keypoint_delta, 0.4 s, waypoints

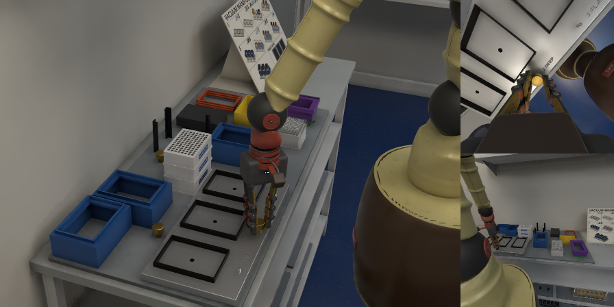R 91 826 1028, 0 100 0, 94 0 35, 26. Base. Camera 1752, 2 53 85, 100 -3 0

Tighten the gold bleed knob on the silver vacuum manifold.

R499500501508499539490499462
